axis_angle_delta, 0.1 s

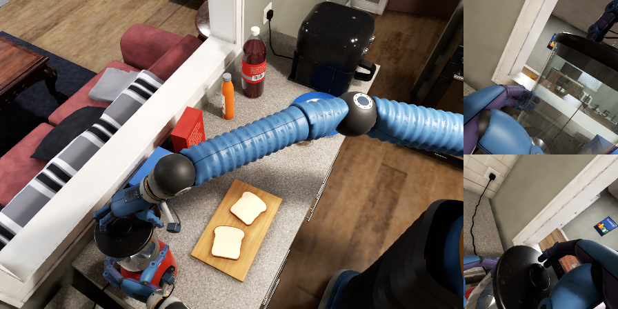R 849 445 374, 13 9 -99, 79 59 16, 116, tips 15 -24 140, 24 107 143, 6 107 142, -9 31 71. L 857 466 231, 61 -74 -28, -77 -64 1, 116, tips 15 34 135, 23 -118 138, 6 -118 138, -10 -119 133. Camera 447 624 1187, 30 -49 -82, -86 -50 -2

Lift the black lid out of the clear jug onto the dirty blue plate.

right position: 0.1 0.0 0.0; gripper: 11.0; thumb: 0.0 0.4 0.1; index: 0.0 -0.4 0.0; middle: 0.0 -0.5 0.0; ring: 0.0 0.0 0.0
left position: 0.0 0.0 0.0; thumb: 0.0 -0.5 0.3; index: 0.0 0.6 0.3; middle: 0.0 0.5 0.3; ring: 0.0 0.5 0.3
